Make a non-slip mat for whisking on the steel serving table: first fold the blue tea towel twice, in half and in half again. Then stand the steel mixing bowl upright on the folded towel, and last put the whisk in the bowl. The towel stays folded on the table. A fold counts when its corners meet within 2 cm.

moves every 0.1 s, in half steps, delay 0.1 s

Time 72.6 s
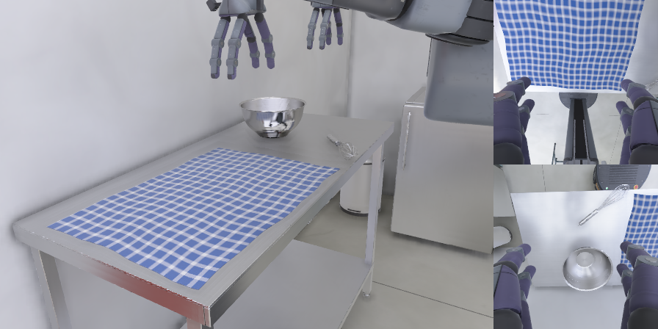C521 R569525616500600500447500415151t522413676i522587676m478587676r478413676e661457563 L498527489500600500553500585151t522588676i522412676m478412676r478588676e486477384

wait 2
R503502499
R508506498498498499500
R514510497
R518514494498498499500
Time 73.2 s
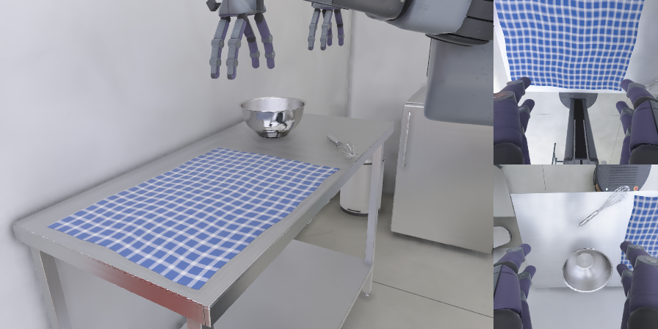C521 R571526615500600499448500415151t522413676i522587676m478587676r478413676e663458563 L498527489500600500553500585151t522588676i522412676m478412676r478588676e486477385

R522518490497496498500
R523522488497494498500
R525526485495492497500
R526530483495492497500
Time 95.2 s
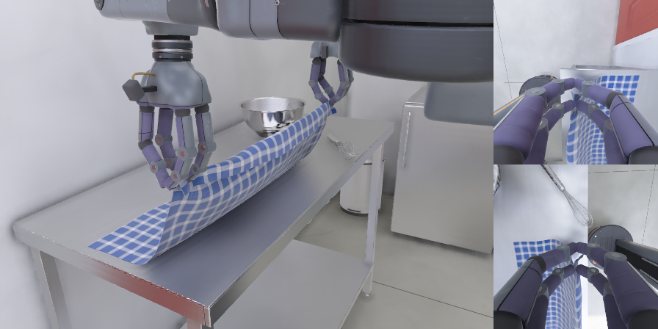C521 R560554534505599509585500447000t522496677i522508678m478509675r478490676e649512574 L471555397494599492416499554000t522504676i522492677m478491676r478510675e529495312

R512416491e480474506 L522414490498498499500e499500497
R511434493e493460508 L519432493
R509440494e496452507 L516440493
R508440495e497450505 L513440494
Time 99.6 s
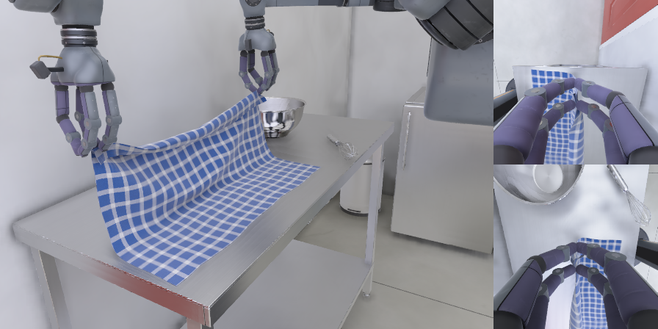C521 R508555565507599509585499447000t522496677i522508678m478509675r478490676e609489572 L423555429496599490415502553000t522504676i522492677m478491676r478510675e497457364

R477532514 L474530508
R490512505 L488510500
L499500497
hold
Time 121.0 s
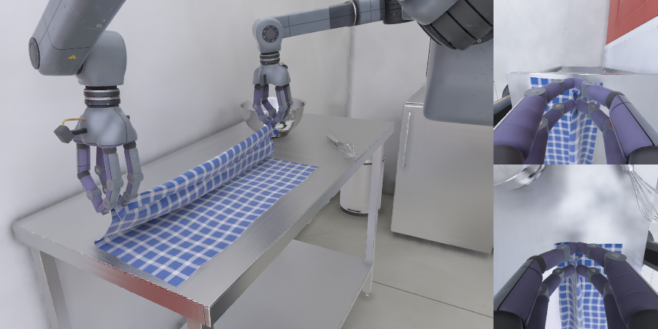C521 R520578556506599508585499447000t522496677i522508678m478509675r478490676e618497575 L436578416495599491415501553000t522504676i522492677m478491676r478510675e500463350

R526542483490500485500e488510497 L526540483490500485500
R525546485490500485500 L519544488490500485500
R525544485492500486500 L518544490492500486500
R529542483493500489500 L522542487493500489500
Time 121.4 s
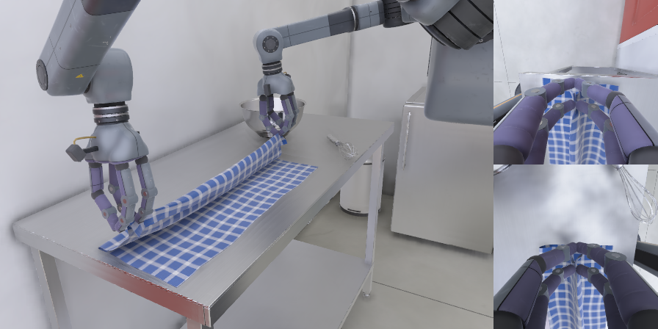C521 R526586553516599503584488447000t522496677i522508678m478509675r478490676e617499574 L442586412504599485416512552000t522504676i522492677m478491676r478510675e498465353

R529538483493500489500 L523540486493500489500
R528538484495500490500 L522538487495500490500
R522536487495500492500 L517534492495500492500
R515532490495500492500 L511530493495500492500
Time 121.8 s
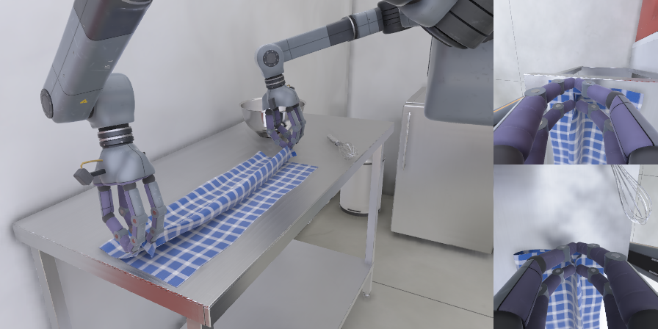C521 R532595549524597498583478448000t522496677i522508678m478509675r478490676e616503574 L447595409513597480417522552000t522504676i522492677m478491676r478509675e494468358

R500526500 L500526500
R489524507498500499500 L487524506
R486522508 L485522510
R490520505 L490520505501500503500
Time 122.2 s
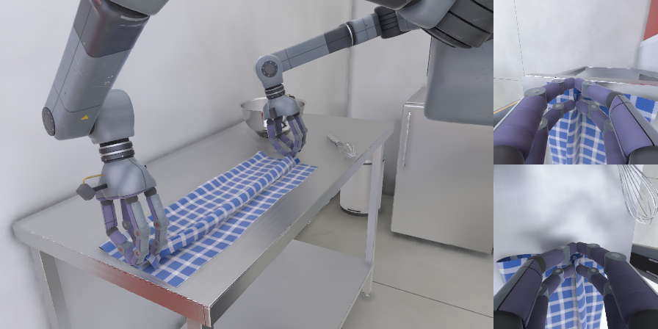C521 R532602549528596495582474449000t522496677i522508678m478509675r478490676e613507573 L447602409517596477418526551000t522504676i522492677m478491676r478509675e491473363

R499514502504500505500 L500514500503500507500
R508508495507500511500 L508508495505500510500
R516502489508500514500 L515502490508500514500
R522498487510500515500 L520498486510500515500e523492446
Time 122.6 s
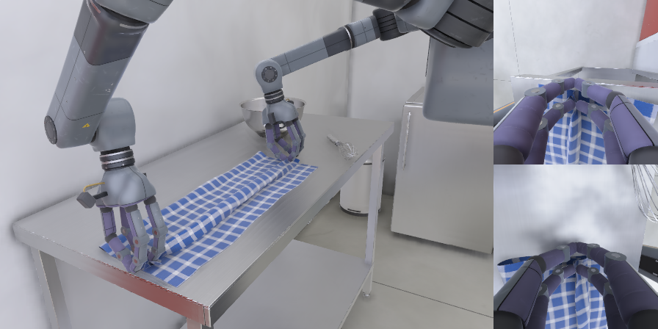C521 R532605549523597498583480448000t522496677i522508678m478509675r478490676e616506574 L446605410511597480417520552000t522504676i522492677m478491676r478509675e493471360

R521500489508500517500 L522500487511500516500
R519500488508500517500 L519502488510500515500
R515502490510500515500 L516502489510500515500
R510504495509500512500 L511504493508500514500
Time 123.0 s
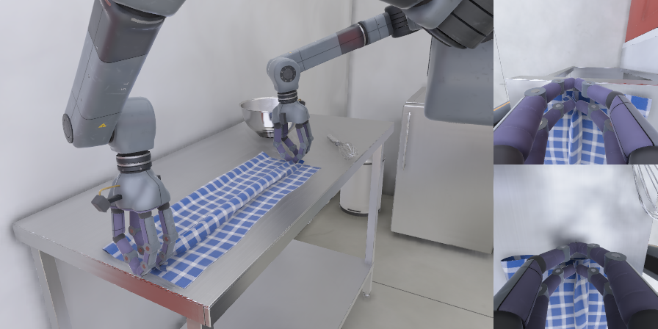C521 R536605546510599505585494447000t522496677i522508678m478509675r478490676e625505575 L450605407500599488415506553000t522504676i522492677m478491676r478510675e498470348

R507506497505500508500 L507508497505500508500
R503508499 L503510499
R500508500
hold
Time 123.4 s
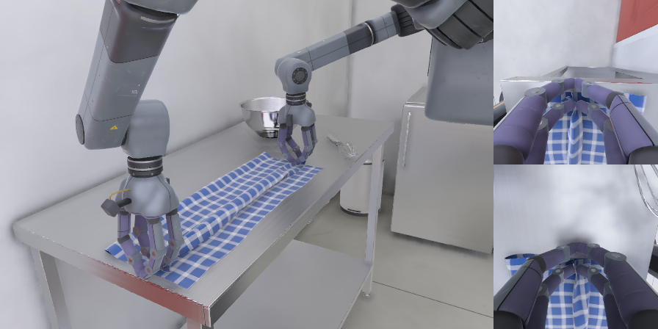C521 R537606546505599509585500447000t522496677i522508678m478509675r478490676e627505576 L452606407494599492415500553000t522504676i522492677m478491676r478510675e500470346

hold
hold
hold
hold
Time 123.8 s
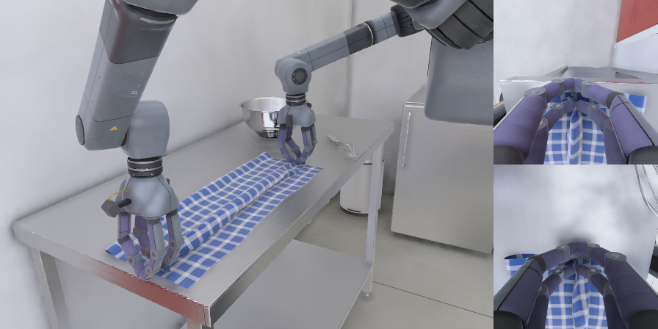C521 R537606546505600508585500447000t522496677i522508678m478509675r478490676e627505575 L451606407494599492415500553000t522504676i522492677m478491676r478510675e500470346

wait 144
Rt500529482i500458472m500462476r500539476 L499506497t500471483i500542472m500540475r500462477
R500506500t500526485i500462476m500466480r500535480 Lt500474485i500538476m500535479r500466481
Rt500518489i500471483m500474486r500527486 L501506498t500482489i500529483m500527485r500474486
Rt500503495i500490493m500491495r500510495 Lt500497496i500510493m500510495r500490496
Rt500493499i500504498m500503500r500498500 Lt500508499i500496498m500497499r500502500
R502506501t500493500i500506499m500505500r500496500 Lt500508500i500494499m500495500r500504501
Rm500505501r500496501 Lm500495500r500504501
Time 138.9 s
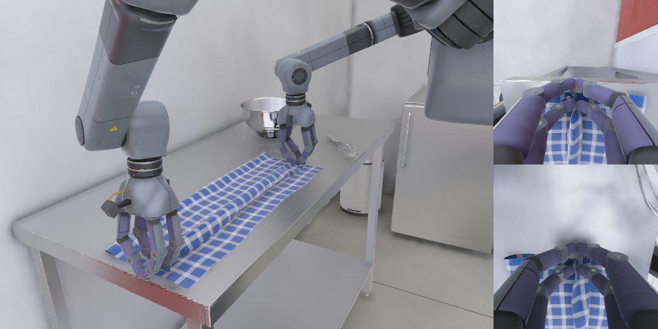C521 R537606546505600508585500447000t522491675i522509675m478509675r478489675e627505575 L452606407495600492415500553000t522509675i522491675m478490675r478511675e500471346

Rm500506502r500496501 Lm500495501r500504501
Rt500499500m500506502r500496501 Lm500495501r500504501
Rt500497500i500503500m500509502r500493501 Lt500503500i500497500m500493501r500507501
R503504499m500510502r500492501 L501504498
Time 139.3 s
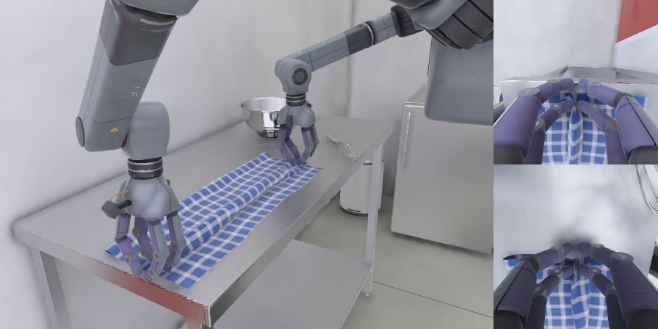C521 R537606546505600508585500447007t522487676i522513676m478511675r478488675e627505575 L452606406495600492415500553008t522514676i522486676m478487675r478512675e500471346

R504504498t500496500i500504500m500511503r500491502 L504504498t500504500i500496500m500491502r500510502
R505504499t500497500i500503500m500511503r500491502 L505502496r500509502
R507504497t500496500i500505500m500512502r500490501 L505502496t500504500i500495500m500489502r500511501
R507506497t500497500m500511502r500491501 L505504496m500490502r500509501
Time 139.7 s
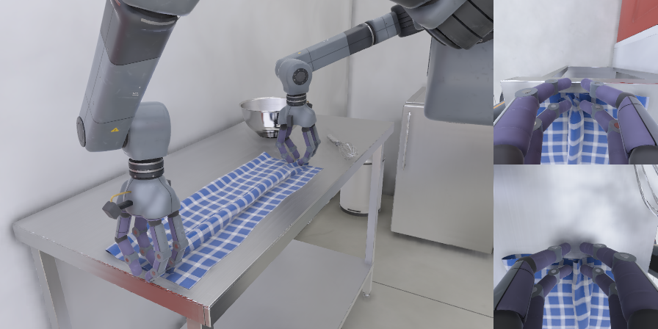C521 R538606545505600508585500447015t522483676i522517676m478518675r478482676e628505576 L452606406494599492415500553016t522518676i522483676m478483675r478518676e500470345

R505506499t500496500i500505500m500510501r500491501 L505504496t500504500i500495500m500489501r500509501
R505506499t500496500m500510501r500492501 L505504496t500503500m500490502r500507501
R507506497t500495500i500505500m500511501r500491501e497492501 L505504496t500505500i500495500m500488501r500508500
R507506497m500510501r500491501e497494501 L505504496i500497500
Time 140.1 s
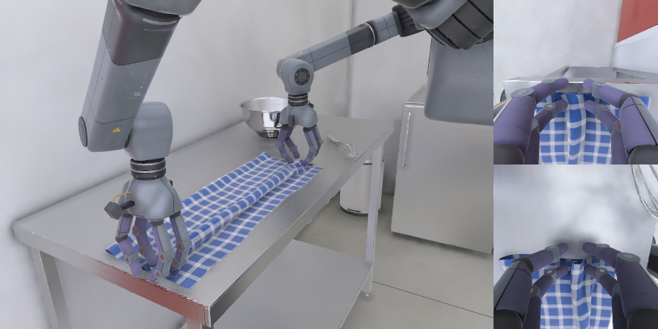C521 R539606545505600508585500447025t522478676i522522676m478525676r478475676e628505576 L453606405494600492415500553025t522522676i522478676m478476675r478526676e500470344

R507504497t500495500i500505500m500510501r500490501 L505504496t500505500i500495500m500489501r500508500
R507504497501500498500 L505504496r500505501
R505506499t500495500i500505500m500509501r500491501 L506504494t500504500i500495500m500490502r500506501
R507506497t500497500 L506504494t500503500
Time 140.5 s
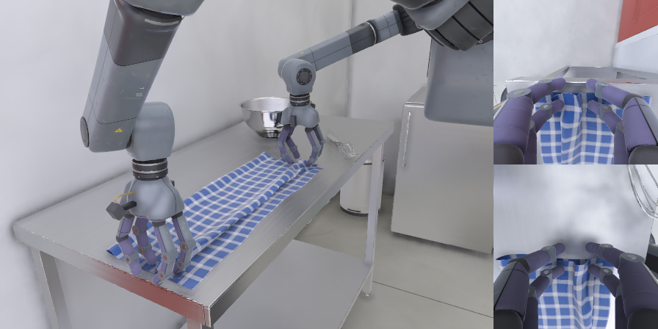C521 R540606544505600509585500447036t522472676i522528676m478533676r478468676e629504576 L454606405495600492415500553037t522528676i522472676m478468675r478533676e501470343

R507506497t500496500i500505500m500508501r500492501 L505504496t500505500i500496500m500490501r500506500
R507506497 L505504496i500497500m500491501r500504500
R507506497t500496500i500505500m500508501r500493500 L505504496t500504500i500495500m500490501r500505500
R507506497t500497500i500503500 L506504494t500503500
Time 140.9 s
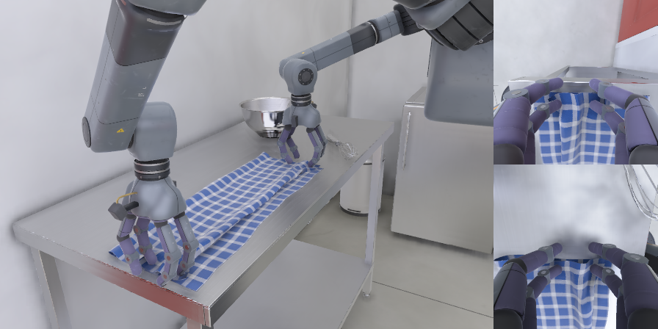C521 R541606543505600509585500447046t522467676i522533676m478536676r478463676e630504576 L455606404495600492415500553046t522533676i522468676m478463676r478537676e502470343

R507506497t500495500i500504500m500509500r500493500 L506504494t500504500i500495500m500491501r500505500
R507506497i500503500 L505504496
R507506497t500495500i500505500m500510501r500493501 L505504496t500504500i500496500m500491501r500506500
R507506497t500497500m500508501 L506504494t500503500i500497500
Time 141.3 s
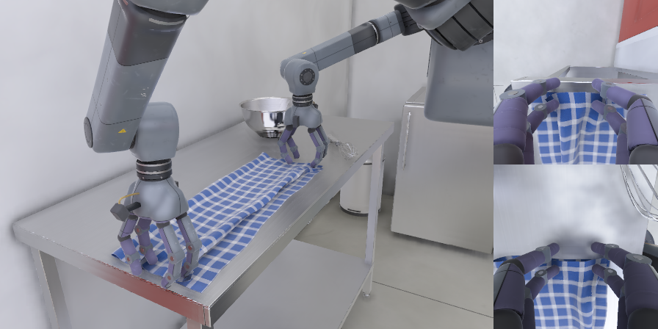C521 R542606543505600509585500447055t522463676i522536676m478540675r478459675e630504576 L456606404495600492415500553055t522537676i522463676m478459676r478541676e502470342

R507504497t500496500i500505500m500510501r500493501 L506504494t500505500i500495500m500491500r500506500
R508506495 L505504496r500504500
R507506497 L505504496
R507506497 L503504495m500495501r500502500
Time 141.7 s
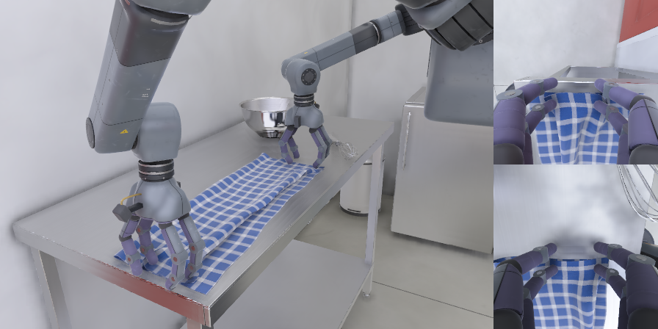C521 R543606542505600509585500447064t522458676i522541676m478543676r478456676e631504576 L457606403495600492415500553064t522542676i522458676m478454676r478545676e503470341

R507504497 L502502497m500496501
R505494499r500496500 L502492497m500497501r500501500
R503480499m500507501 L502478497m500499501
R505454496m500501500r500501500 L505454499m500503500r500498500
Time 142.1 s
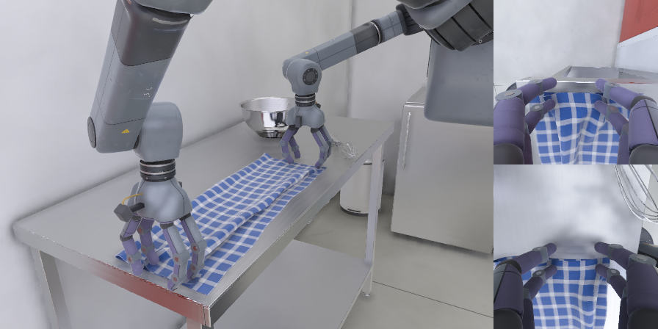C521 R544606542505599509585500447065t522458676i522542676m478548676r478453676e632504576 L458605402495599491415500553066t522543676i522458676m478452676r478545676e504470340

R509434489m500494500r500504500 L514436497m500505499
R521434477m500493499r500505500 L529434494m500505499r500498500e534450486
R531444465 L544444489r500498500e536440494
R527464472m500497500 L537462490e532466486
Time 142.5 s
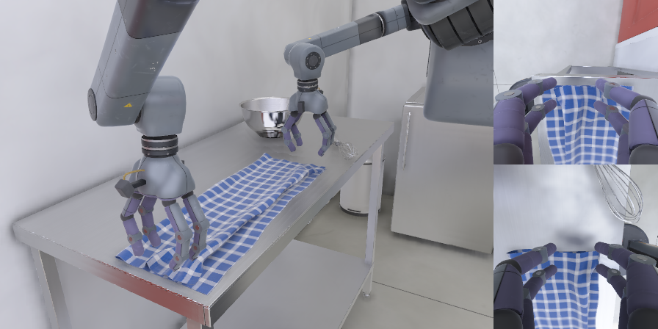C521 R547592538505599509585500447065t522458676i522542676m478545676r478456676e637500576 L463592401494599492415499553066t522543676i522458676m478456676r478544676e512460335

R515482483 L525480494e520494482
R504494493m500499500 Le506504490
hold
R498502499
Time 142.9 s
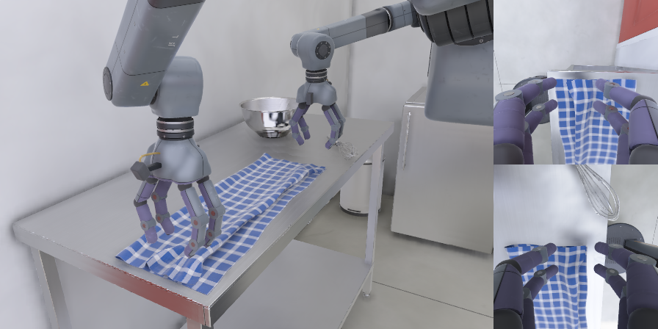C521 R550588535505599509585500447065t522458676i522542676m478543676r478457676e638499576 L467588400494599492415499553066t522543676i522458676m478457676r478543676e515460332

hold
hold
hold
L500500500
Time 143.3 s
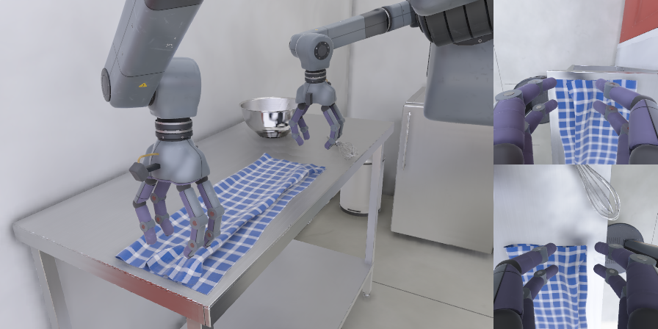C521 R550588534506599509585500447065t522458676i522542676m478543676r478457676e638499576 L467588400495599491415500553066t522543676i522458676m478457676r478543676e515460332

L500500500
hold
L502498501
hold
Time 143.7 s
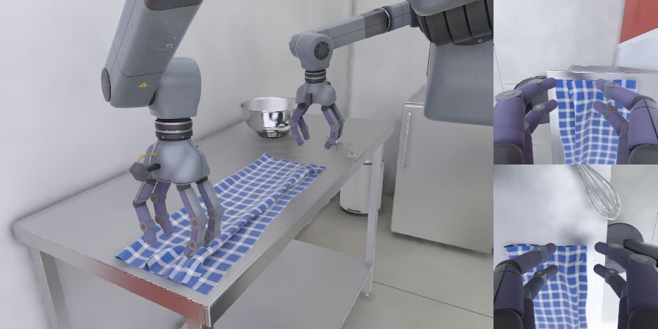C521 R550588534506599509585500447065t522458676i522542676m478543676r478457676e638499576 L467588400495599491415500553066t522543676i522458676m478457676r478543676e515460332

hold
R498502503501500503500 L495506501t500508500i500492500m500493500r500508500
R496506507502500504500 L486510503500498500500t500516500i500484500m500484500r500516500
R498510508504500505500 L482512506t500520500i500480500m500480500r500520500
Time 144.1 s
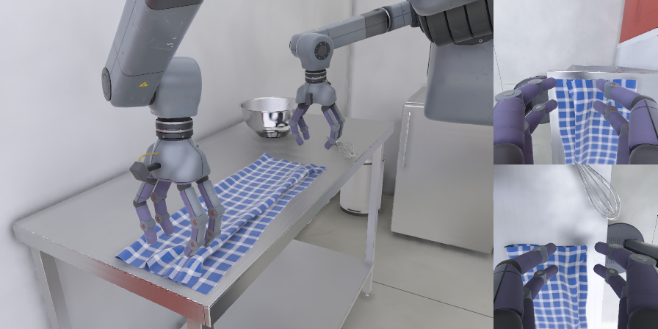C521 R549589535504599509585501447065t522458676i522542676m478543676r478457676e638499576 L467589400495599491415500553075t522547676i522454676m478453676r478546676e514461333

R498510508504500505500 L483512508
R498508508502500504500 L484512507
R496508507501500505500 L485510505
R496508507503500507500 L484510507
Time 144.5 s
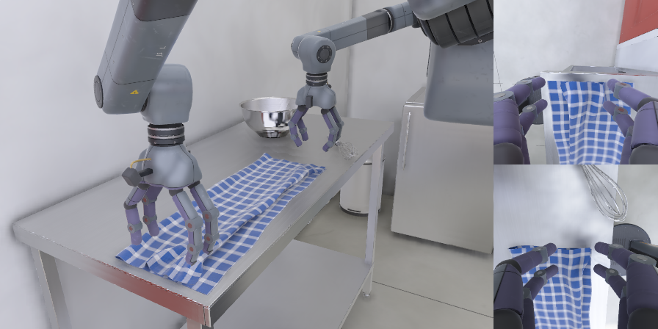C521 R549591537501599512585505447065t522458676i522542676m478543676r478457676e640500576 L463591402495599491415500552108t522564676i522437676m478436676r478563676e510463335

R498508508504500505500 L482512506
R498510508502500504500 L482512506
R498510508502500504500 L482510506500498500500
R498510508504500505500 L485512505
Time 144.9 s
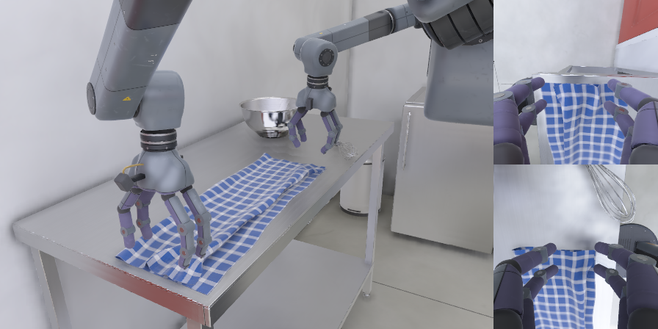C521 R548593538497599514585510448065t522458676i522542676m478543676r478457676e641500576 L459594403495599491415501552109t522564676i522436676m478436676r478564676e507465338

R499512506503500507500 L488514504
R498516503 L490518505
R498522503502500501500 L491524504
R498528503502500501500 L493528503
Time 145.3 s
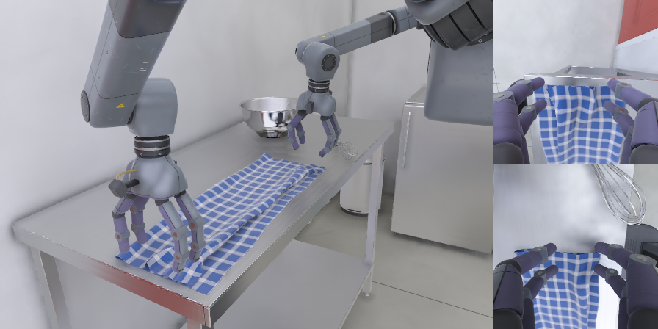C521 R547596540494599516584513448065t522458676i522542676m478543676r478457676e641501576 L456597404495599491414501551109t522564676i522436676m478436676r478564676e504466341

R498532503 L496532500
R499530502 L498530499
R502526501 L503526499
R501516498 L502514501
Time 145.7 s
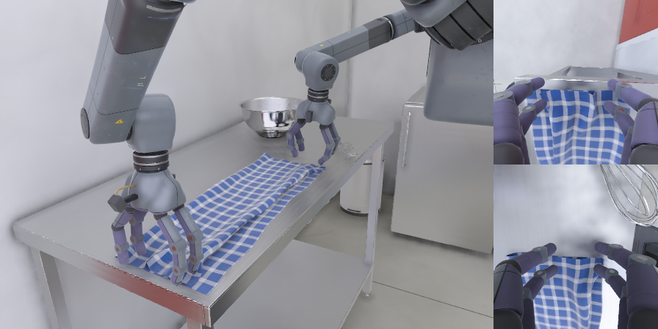C521 R547603541494598516584514448065t522458676i522542676m478543676r478457676e640503576 L456604404495599491414501551109t522564676i522436676m478436676r478564676e501468344

L500504500
hold
L500500500
hold
R502502501 L500502500
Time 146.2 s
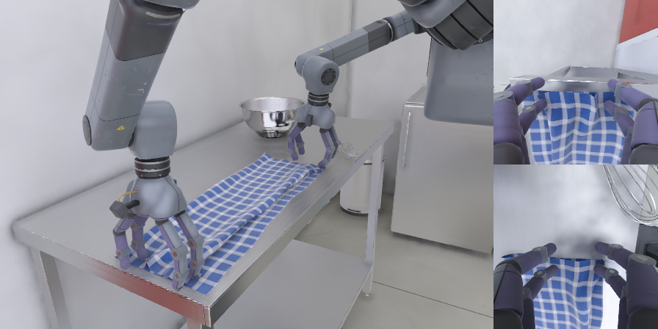C521 R547604540494598516584514448065t522458676i522542676m478543676r478457676e639503576 L456606405495599491414500551109t522564676i522436676m478436676r478564676e501468345

R501504503
R499506502 L500504500
R500506500
hold
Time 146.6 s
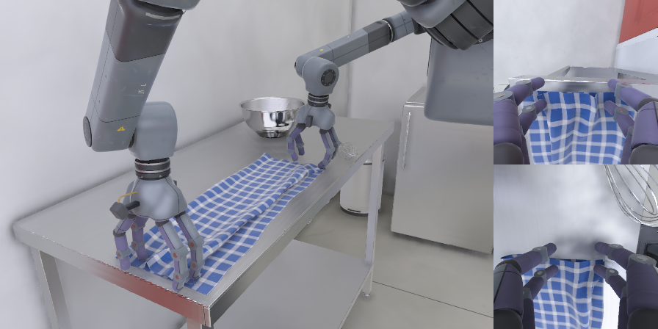C521 R547605541494599516584514448065t522458676i522542676m478542675r478457676e639503576 L455606405495599491414500551109t522564676i522436676m478436676r478564676e501469345

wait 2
R499504502m500501501 L500502500
L500504500
hold
R500506500m500501501 Lr500501501
hold
Rm500502501
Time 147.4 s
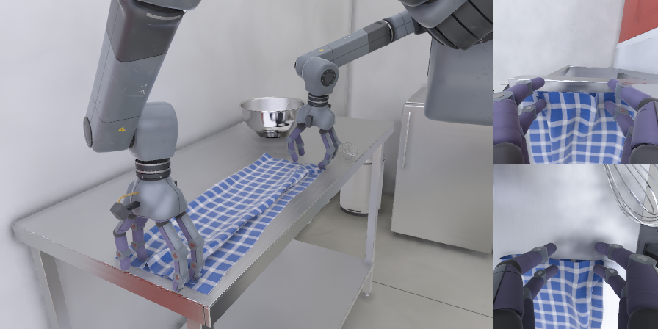C521 R547605540494599516584513448065t522458676i522542676m478542676r478457676e639503576 L456606405495599491414500551109t522564676i522436676m478436676r478564676e501469345

hold
L498506499
Rm500503501
Lt500502500i500497500m500498501r500503500
Lm500497501
L501504498t500504500i500496500m500494500r500506500
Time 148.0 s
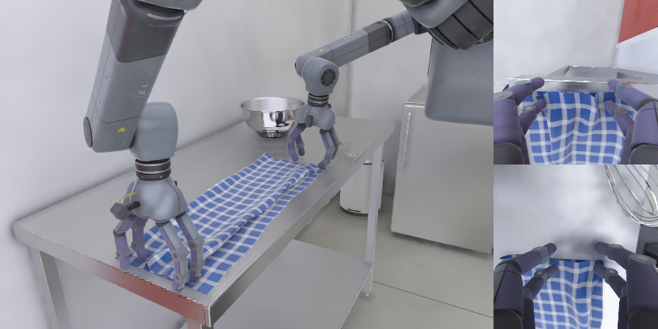C521 R547605541494599516584513448065t522458676i522542676m478542676r478457676e639504576 L455606405495600492414500551112t522566676i522434676m478435676r478564676e501469344

L502504497r500507500
R502504501m500504501 L503506495499502502500t500504500i500496500m500492499r500510499
L503504495m500494500r500509499
R502506504 L503504495498502499500t500504500i500495500m500492500r500509499
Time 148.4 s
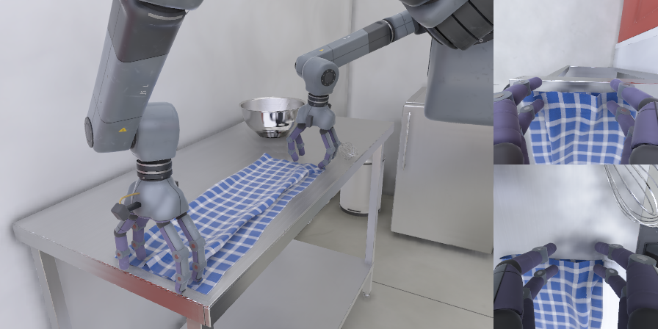C521 R547605541494599516584513448065t522458676i522542676m478542676r478457676e639503576 L456606404494599492415499552119t522570676i522431676m478430676r478571676e502469344

L503506495498504499500m500494500r500502500
R505506503m500504502 L503506495t500504500i500495500m500494499r500501500
R504506505 L503504495499504502500t500503500i500497500
R504506505 L504506493t500504500i500496500m500494500r500502501
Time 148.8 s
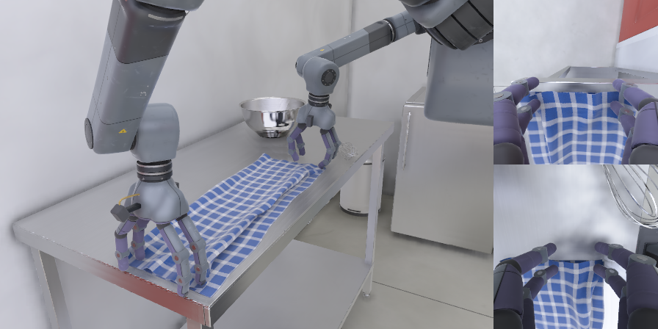C521 R547605541494599515584513448065t522458676i522542676m478542676r478457676e640503576 L457606403494599491416500554130t522575676i522425676m478422676r478576675e502469343

R504506505m500505501 L504506493500504500500t500503500m500495500
R504506505 L504504493t500504500i500496500m500493500r500505501
R504506505 L503506495500504500500i500497500r500504500
R506506506 L503506495t500504500i500495500m500494499r500506500
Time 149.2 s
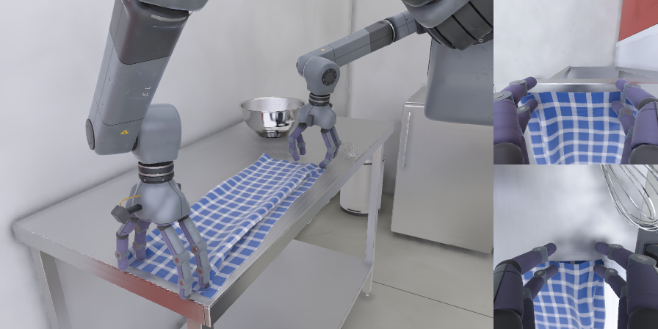C521 R548605542494599515584513448065t522458676i522542676m478542676r478457676e641503576 L457606402494600492417499556139t522579676i522421676m478417676r478579677e503469341

R506506506 L503504495497504501500i500497500r500506499
R506508506 L501504494497504501500
R504508505 L500506496498504499500m500499500
R502506504
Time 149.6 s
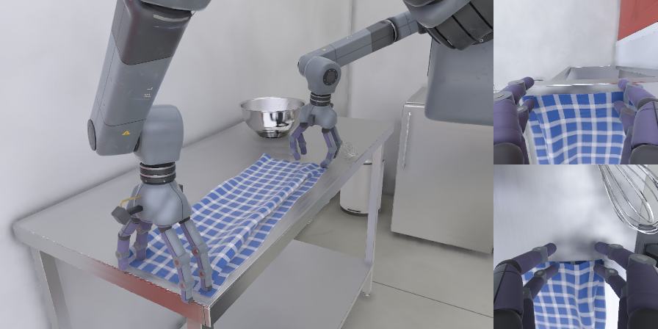C521 R549605542494599515584513447065t522458676i522542676m478542676r478457676e642503576 L458607401494600492419499558145t522582676i522418676m478413675r478584676e503469341

Rm500505501 L499504497m500502501
hold
Lm500503500r500499500
Lm500503500
Lm500503500r500498500
Lm500503501
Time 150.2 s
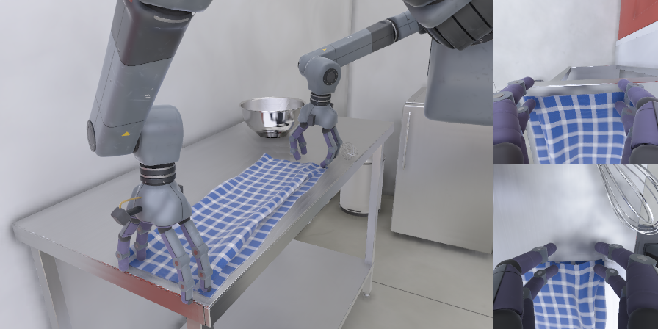C521 R549605543494599515584513447065t522458676i522542676m478543676r478457676e643503576 L458607401494600492419500558145t522582676i522418676m478415675r478585675e504469340

R501496503 L500494500m500503501r500497501
R502478504 L500476500m500503501
R504462498501500498500t500505500i500495500m500496500r500505500 L505458499t500492500i500508500m500510500r500490501
R508454491498500496500m500489499 L516450496t500489500i500512500m500512500r500487500
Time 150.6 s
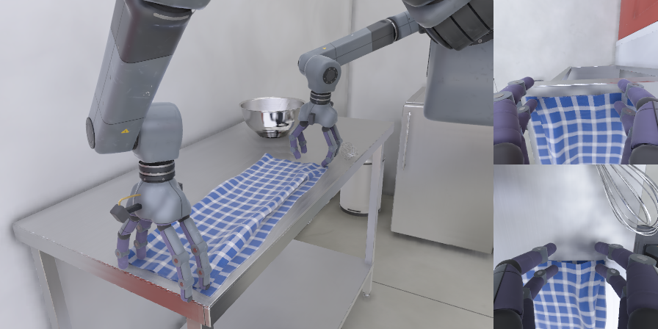C521 R549602543494599516584513448065t522458676i522542676m478546677r478457676e644502576 L458603401494599492419500558145t522582676i522418676m478419676r478582676e506467338

R514452485495500492500t500505500i500495500m500489499r500505500 L530448493t500490500i500511500m500512500r500488500e530460485
R518448478494500487500t500504500i500495500m500494499r500505500 L544446489t500494500i500510500m500505500r500490500e535440496
R516452477492500486500t500503499i500496499m500496499r500505499 L544448489t500496500i500504500m500505500r500495500e541450487
R513468482493500489500t500509498i500487497m500489497r500513497 L536462491t500495500i500504500m500504500r500496500e534480479
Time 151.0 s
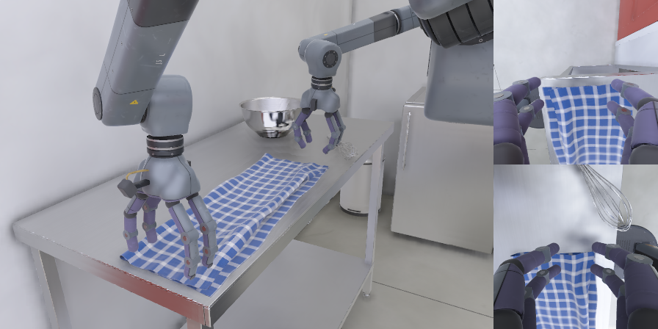C521 R552592540500599513585507447054t522464676i522537676m478536676r478463676e645500576 L464593399494599492419499558120t522570676i522431676m478431676r478569676e512460336

R509480489495500492500t500501500i500499500m500499500r500501500 L522478495t500499501i500510501m500511501r500490501
L509492496t500502500i500502500m500502500r500499500
Rt500496501 Lt500498500i500506500m500506500r500494500
R499502502 Lt500484500i500519500m500519500r500481500
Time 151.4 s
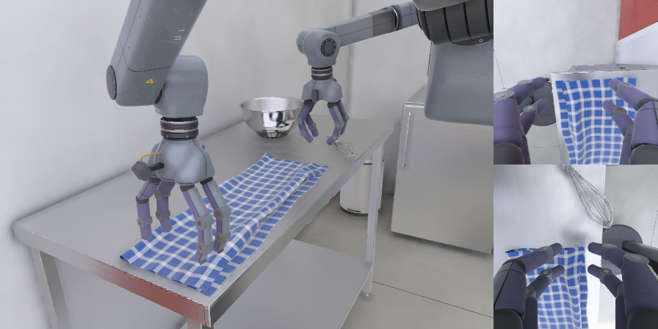C521 R554586537505599509585500447046t522467676i522532675m478532675r478468676e644499576 L469587398494599492419500558110t522568677i522439677m478439676r478561677e517456332

Lt500497500i500497500m500497500r500503500
Lt500502499i500492499
Lt500507499r500513499
Li500495499m500495499
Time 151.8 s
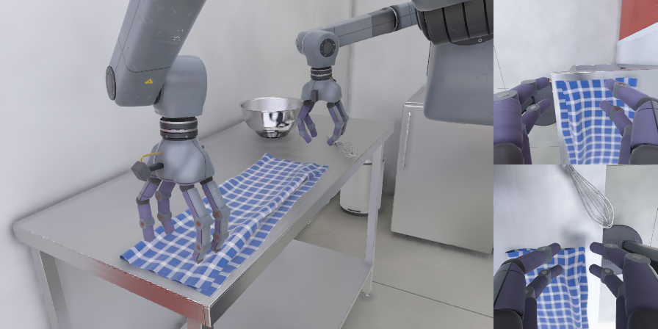C521 R554587537506599509585500447049t522465676i522534676m478534676r478466676e644499576 L469587398494599492419500558105t522563676i522439676m478438677r478561677e517456332

R497502498t500497500i500504500m500504500r500496500 L498502503t500493500i500503500m500502500r500498500
R477506488497500501500t500492500i500508500m500508500r500492500 L499506525t500484500i500512500m500511500r500489500
R452512478496500502500t500493500 L500512549503498499500t500486500i500512500m500511500r500488500
R434518469496500502500 L499518567505496496500t500493500i500512500m500511500r500489500e460536520
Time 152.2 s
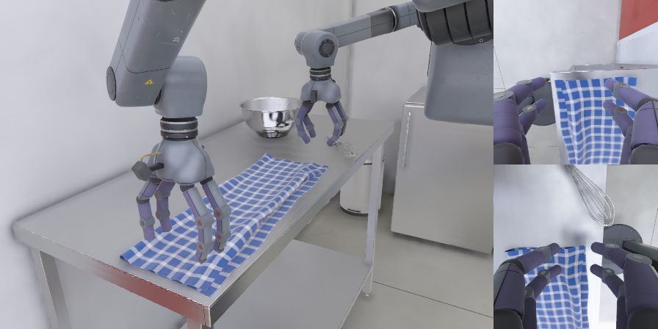C521 R552587536505600508585500447056t522462676i522537676m478537676r478462676e642500576 L470588400494599492419500559097t522557676i522441676m478440676r478560676e515457333

R424522463495500504500 L497520575507496497500i500512500m500511500r500488500e455516543
R419522460495500504500 L495522581507496497500t500499500i500512500m500512500r500488500e451490573
R415522458492500505500e411512488 L498520592507494497500t500494500i500505500m500510500r500495500e448492581
R414526460492500505500 L501522594509494496500t500490500i500504500m500505500r500495500e454506575
